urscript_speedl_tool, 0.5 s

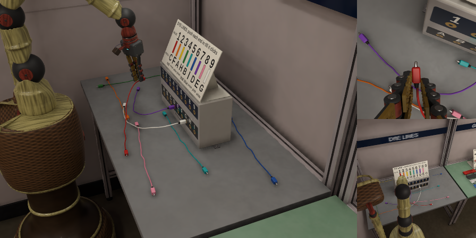R -196 728 1556, 11 99 12, 72 1 -70, 13. Base. Camera 1737, -1 52 85, 100 3 0

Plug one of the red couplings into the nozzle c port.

speedl(in_tool([-0.027, 0.186, 0.112, -0.12, 0.00, 0.70]), a=5)
rq_move(255)
set_base([0.000, 0.000, 0.000])
